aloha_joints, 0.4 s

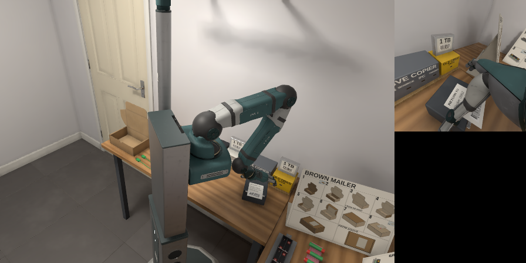R joints -1 69 141 -76 44, 403 39 117, 27 42 -87, 84 -54 0, 96, tips 15 -36 107, 21 129 107, 4 130 109. Torso joints 868. Base. Camera -279 -703 1005, 33 77 -54, 93 -35 6
[-0.014, 1.212, 2.456, -1.331, 0.763, 1.00, 0.015, -0.036, 0.107, 0.021, 0.129, 0.107, 0.004, 0.130, 0.109, 0.868, 0.000, 0.000, 0.000]

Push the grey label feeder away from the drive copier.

[-0.007, 1.361, 2.322, -1.346, 0.764, 1.00, 0.015, -0.032, 0.110, 0.021, 0.127, 0.109, 0.004, 0.127, 0.110, 0.868, 0.000, 0.000, 0.000]
